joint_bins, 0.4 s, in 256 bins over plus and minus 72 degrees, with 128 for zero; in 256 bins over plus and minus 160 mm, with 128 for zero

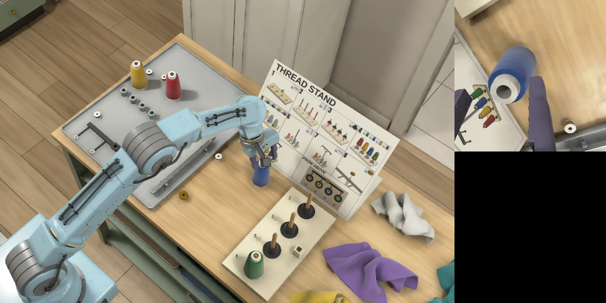R joints 15 51 7 69 -48 77 -95, 671 -184 114, -8 -30 -95, -97 26 0, 58. Torso joints 530. Base. Camera -21 -639 1464, 42 34 -84, 66 -75 2

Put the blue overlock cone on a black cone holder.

128 132 128 129 129 123 132 207 128 128 128 128
